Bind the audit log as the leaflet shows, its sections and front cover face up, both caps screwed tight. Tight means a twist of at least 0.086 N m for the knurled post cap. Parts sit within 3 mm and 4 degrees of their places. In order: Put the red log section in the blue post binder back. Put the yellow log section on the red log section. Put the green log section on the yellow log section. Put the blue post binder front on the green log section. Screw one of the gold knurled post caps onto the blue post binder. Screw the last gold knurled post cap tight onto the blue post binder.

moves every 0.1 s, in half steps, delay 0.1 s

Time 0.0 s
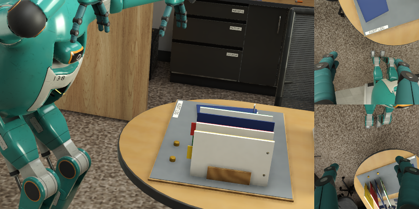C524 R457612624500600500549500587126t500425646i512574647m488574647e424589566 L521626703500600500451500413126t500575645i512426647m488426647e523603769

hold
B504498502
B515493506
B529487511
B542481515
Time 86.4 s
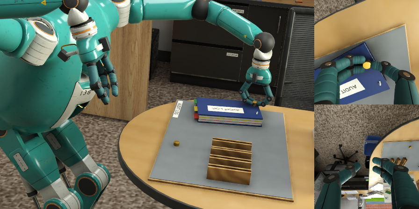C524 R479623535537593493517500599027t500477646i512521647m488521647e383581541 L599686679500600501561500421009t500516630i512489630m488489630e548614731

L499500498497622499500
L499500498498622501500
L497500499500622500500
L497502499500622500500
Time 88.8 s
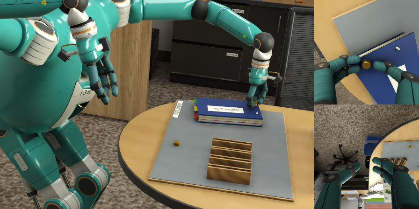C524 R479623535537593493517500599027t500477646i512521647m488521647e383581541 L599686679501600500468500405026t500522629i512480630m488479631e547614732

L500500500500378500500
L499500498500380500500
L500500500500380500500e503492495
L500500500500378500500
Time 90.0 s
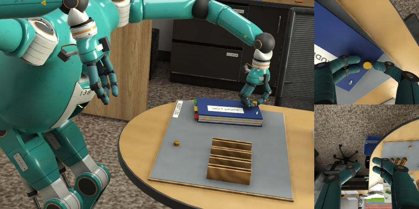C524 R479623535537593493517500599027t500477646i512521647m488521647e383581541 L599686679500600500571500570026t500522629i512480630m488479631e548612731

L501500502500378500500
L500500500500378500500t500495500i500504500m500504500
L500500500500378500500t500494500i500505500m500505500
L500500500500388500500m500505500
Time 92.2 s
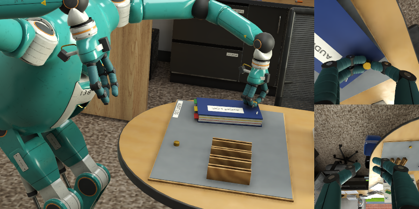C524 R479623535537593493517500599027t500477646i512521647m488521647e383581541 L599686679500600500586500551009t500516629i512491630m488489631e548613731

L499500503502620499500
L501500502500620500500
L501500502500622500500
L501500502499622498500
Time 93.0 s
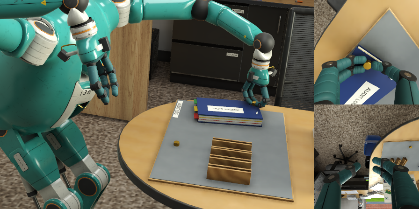C524 R479623535537593493517500599027t500477646i512521647m488521647e383581541 L599686680500600501521500402009t500517629i512491630m488490630e548614732

L500500500498622501500
L500500500498622501500
L499500498499620498500
L499500498499620498500
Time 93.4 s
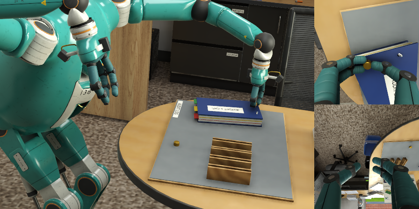C524 R479623535537593493517500599027t500477646i512521647m488521647e383581541 L600686680500600500446500416010t500517629i512491630m488490630e547615732

L499500498500622500500e501498497
L499500498501622502500t500493497i500505498
L497500499498620501500
L498500501498620501500t500495497i500504498m500505497
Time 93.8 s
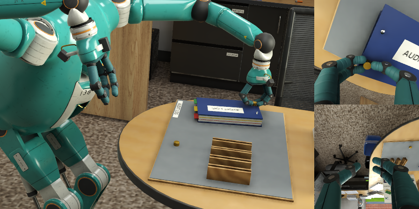C524 R479623535537593493517500599027t500477646i512521647m488521647e383581541 L600686679500600500401500489009t500517629i512491630m488489631e548616732

L498500501500622500500t500499499i500501499m500502499
L498502501500614500500t500501500i500500499m500499500
L500502500500572500500t500503500i500498500m500498500
L500500500500518500500t500504500i500497500m500497500
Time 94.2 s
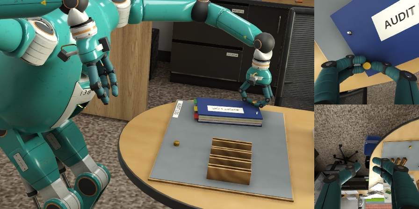C524 R479623535537593493517500599027t500477646i512521647m488521647e383581541 L599687679500600500420500560012t500518629i512490630m488488631e547617732

L500500500500454500500t500505500i500496500m500496500
L501500502500406500500t500504500i500490500m500492500e500492500
L503500501500384500500t500501500
L502498499500378500500i500494500
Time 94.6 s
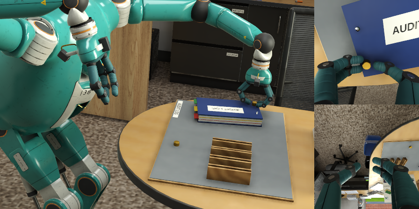C524 R479623535537593493517500599027t500477646i512521647m488521647e383581541 L600687680500600500400500509024t500522629i512482630m488482631e547616732

L500500500500378500500
L501500502500380500500
L501500502500380500500
L498500501500378500500e500490500
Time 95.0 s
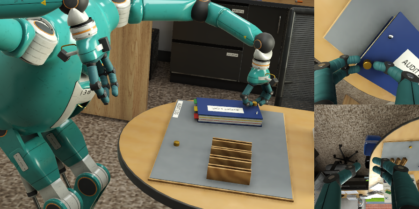C524 R479623535537593493517500599027t500477646i512521647m488521647e383581541 L600687680500600500431500428025t500522629i512480630m488480631e547616732

L498500501500378500500
L500498500500378500500
L498500501500378500500
L498500501500380500500
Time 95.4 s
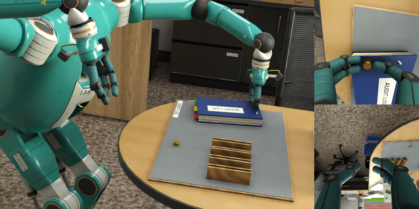C524 R479623535537593493517500599027t500477646i512521647m488521647e383581541 L599686680501600500514500401025t500522629i512480630m488480631e547614732

L498500501500380500500
L500500500500378500500
L499500498500378500500e503494495
L499500498500380500500
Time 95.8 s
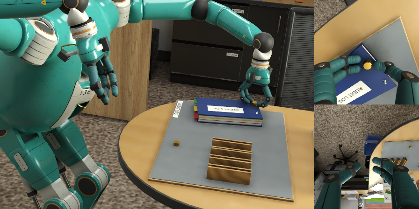C524 R479623535537593493517500599027t500477646i512521647m488521647e383581541 L599686680501600500586500448025t500522629i512480630m488480631e547614732

L499498498500380500500
L500498500500378500500
L500500500500378500500
L500500500501378502500e499490496
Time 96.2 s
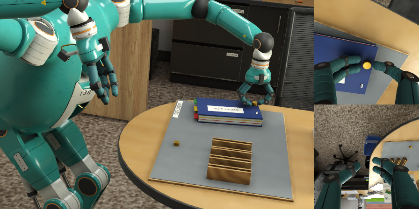C524 R479623535537593493517500599027t500477646i512521647m488521647e383581541 L599686680500600500594499535025t500522629i512480630m488480631e548613732

L499500498501380502500
L499500498500380500500
L500502500500378500500
L501500502500378500500t500495500i500504500m500504500
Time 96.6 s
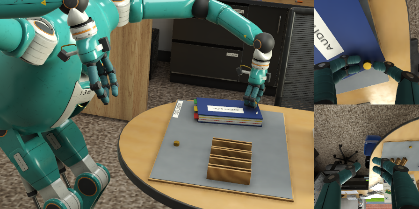C524 R479623535537593493517500599027t500477646i512521647m488521647e383581541 L599686679500600500532500595025t500522629i512480630m488480631e548612731

L501498502500380500500t500494500i500505500m500505500
L500500500500388500500m500505500
L500500500500428500500t500497500i500505500m500505500
Lt500498500i500505500m500505500
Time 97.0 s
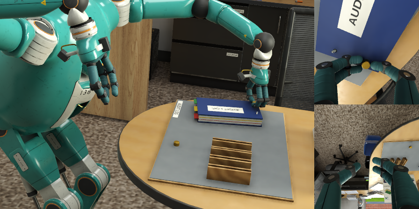C524 R479623535537593493517500599027t500477646i512521647m488521647e383581541 L599686680500600500459500591015t500516629i512485630m488485631e548612731

L500500500500496500500t500501500i500505500m500505500
Lt500503500i500505500m500505500
Lt500501500i500500499m500501500
Lt500496498i500502498m500502498
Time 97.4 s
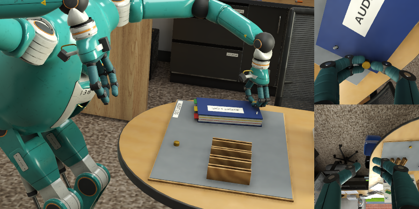C524 R479623535537593493517500599027t500477646i512521647m488521647e383581541 L599686679500600500457500590011t500516629i512489630m488488631e548612731

Lt500493497i500503497m500504497
Li500503498
L500500500500508500500t500495498i500504498m500505497
L500500500500550500500
L500500500500594500500e501498497
L500500500500616500500i500505498m500506497
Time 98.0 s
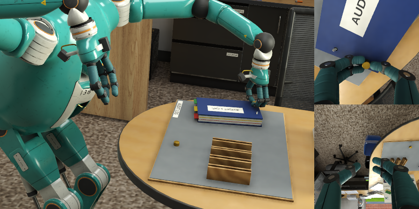C524 R479623535537593493517500599027t500477646i512521647m488521647e383581541 L599686679500600500481500598010t500515629i512489630m488488631e548612731

L500500500500620500500t500494498
L500500500500622500500t500494497i500506498m500507497
L500500500500622500500t500493497
L500500500500622500500i500506497
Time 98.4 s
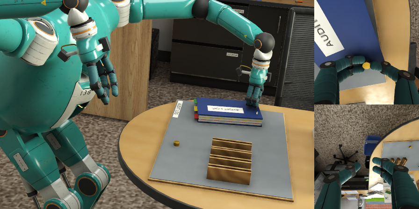C524 R479623535537593493517500599027t500477646i512521647m488521647e383581541 L599686680500600500572500569009t500515629i512489630m488488631e548613731

L500500500500622500500m500507496
L500500500500622500500e501498497
L500500500499620498500
L500500500499620498500
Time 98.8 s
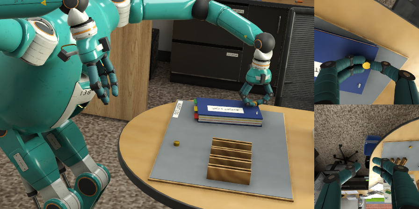C524 R479623535537593493517500599027t500477646i512521647m488521647e383581541 L599686679500600501600500498009t500515629i512489630m488488631e548613731

L500500500500622500500
L500500500500622500500
L500500500499622498500
L500500500499620498500
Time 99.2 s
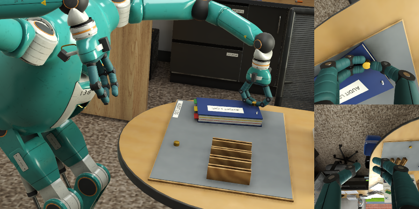C524 R479623535537593493517500599027t500477646i512521647m488521647e383581541 L599686679500600500561500421009t500515629i512489630m488488631e548614732

L498500501500620500500e499498503
L498500501500622500500
L498500501500622500500
L498500501498622501500
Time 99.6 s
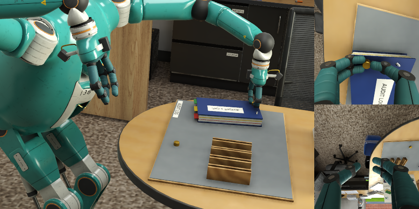C524 R479623535537593493517500599027t500477646i512521647m488521647e383581541 L599686679501600500466500406009t500515629i512489630m488489631e547615732

L498500501498622501500
L498500501500620500500
L498500501500620500500e500498500
L498500501500622500500
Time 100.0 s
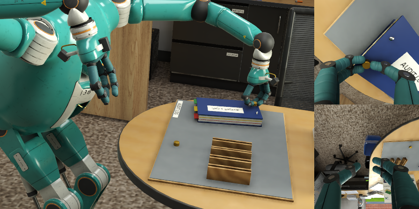C524 R479623535537593493517500599027t500477646i512521647m488521647e383581541 L599686679500600500410500457009t500515629i512489630m488488631e547615732

L500500500500622500500t500495497i500505498m500505497
L500502500500622500500t500498499i500502499m500502499
L500502500500612500500t500501500i500499500m500499500
L500500500501572502500t500502500i500498500m500498500
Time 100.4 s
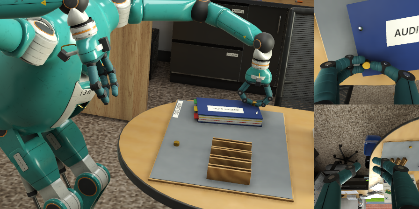C524 R479623535537593493517500599027t500477646i512521647m488521647e383581541 L599686679500600499410500543010t500516629i512489630m488488631e547616732

L500502500501518502500t500504500i500496500m500496500
L500500500500454500500t500505500i500495500m500495500
L500500500500406500500t500506500i500493500m500493500e500490500
L500498500500384500500t500503500i500494500
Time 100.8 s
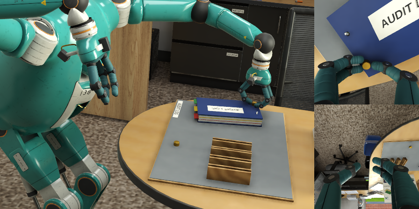C524 R479623535537593493517500599027t500477646i512521647m488521647e383581541 L599687679499600500408500540019t500520629i512485630m488484631e548616732

L500498500500380500500t500501500
L500500500500378500500
L500500500500378500500
L500500500500378500500
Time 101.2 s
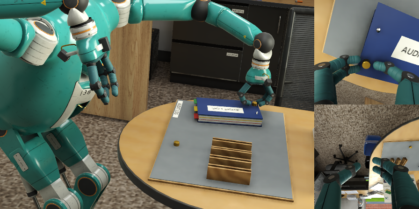C524 R479623535537593493517500599027t500477646i512521647m488521647e383581541 L599686679500600499411500454025t500522629i512480630m488480631e547615732

L500500500500380500500
L500500500500380500500
L502500499500378500500e503494495
L502500499500378500500
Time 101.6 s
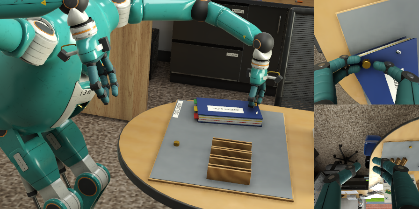C524 R479623535537593493517500599027t500477646i512521647m488521647e383581541 L599686680501600499491500400025t500522629i512480630m488480631e547615732

L500498500500380500500
L498500501501380502500
L500500500501378502500
L502500499500378500500e499492498
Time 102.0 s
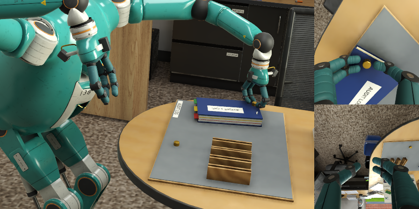C524 R479623535537593493517500599027t500477646i512521647m488521647e383581541 L599686679500600500564500423025t500522629i512480630m488480631e548614732

L500500500502380499500
L500500500502380499500
L500500500500378500500
L501500502500378500500
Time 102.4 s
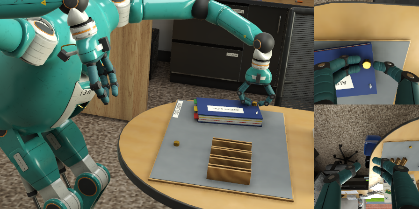C524 R479623535537593493517500599027t500477646i512521647m488521647e383581541 L599686679500600501600500501025t500522629i512480630m488480631e548613731

L500500500500378500500
L500500500500380500500e499490498
L500500500500380500500
L498498501500378500500
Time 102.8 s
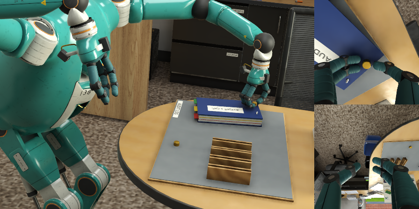C524 R479623535537593493517500599027t500477646i512521647m488521647e383581541 L599686680500600501562500579025t500522629i512480630m488480631e548612731

L498500501500378500500t500494500i500504500m500505499
L500500500500380500500t500493500i500505500
L500500500500388500500m500505499
L500500500500428500500i500505500m500505500
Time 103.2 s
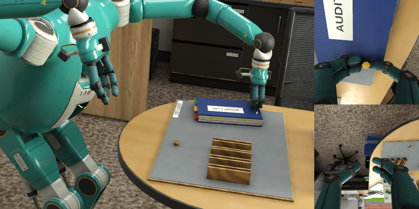C524 R479623535537593493517500599027t500477646i512521647m488521647e383581541 L599686680500600500478500598017t500517629i512483630m488483630e548612731

L500500500500472500500t500503500i500505500m500505500
Li500505500
Li500505500m500505500
Li500505500m500500501
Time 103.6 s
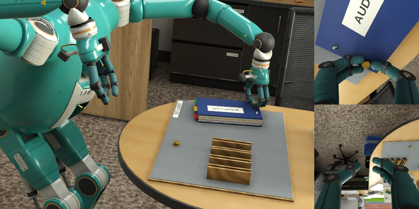C524 R479623535537593493517500599027t500477646i512521647m488521647e383581541 L599686680500600500457500590014t500518629i512488631m488488630e548612731

Lt500497499i500501499m500501499
Lt500494498i500502498m500503498
Lt500491496i500504496m500505496
L501500502500508500500t500492496i500506496m500507496
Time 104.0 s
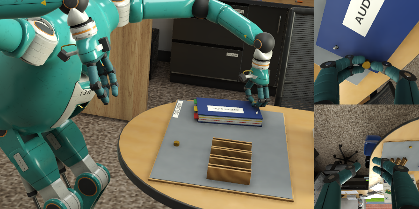C524 R479623535537593493517500599027t500477646i512521647m488521647e383581541 L599686679500600500457500590010t500516629i512489630m488488630e548612731

L501500502500550500500t500488493i500510494m500511494
L500500500500594500500t500486491i500513492m500513492
L500500500500616500500t500485490i500514491m500514491e501498497
L500500500500622500500i500515491m500515491
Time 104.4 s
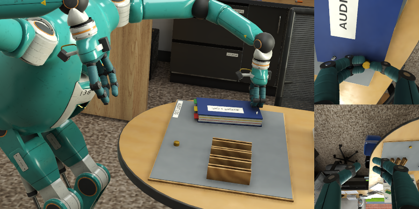C524 R479623535537593493517500599027t500477646i512521647m488521647e383581541 L599686679500600500524500597009t500515628i512489630m488489630e548612731

L500500500500622500500t500485490
L500500500500622500500
L500500500500622500500
L500500500500622500500
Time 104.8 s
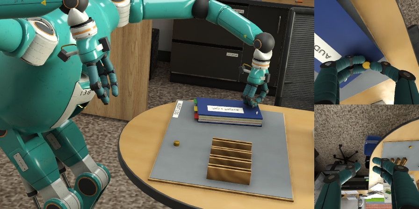C524 R479623535537593493517500599027t500477646i512521647m488521647e383581541 L599686679500600500586500551009t500515628i512489630m488489630e548613731

L500500500500620500500
L500500500500620500500e501498497
L500500500500622500500
L500500500499622498500
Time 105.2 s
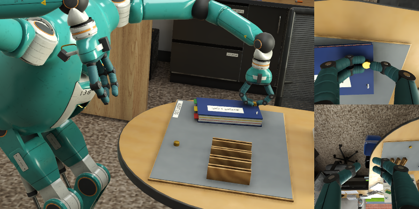C524 R479623535537593493517500599027t500477646i512521647m488521647e383581541 L599686679500600500594500465009t500515628i512489631m488489631e548613731

L500500500499622498500
L500500500500622500500
L500500500500620500500
L500500500499620498500
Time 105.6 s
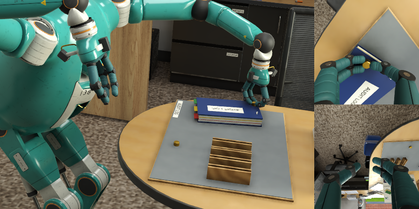C524 R479623535537593493517500599027t500477646i512521647m488521647e383581541 L599686679500600500521500402009t500515628i512489631m488489631e548615732

L500500500499622498500e501500502
L500500500500622500500
L500500500498622501500
L500500500498622501500
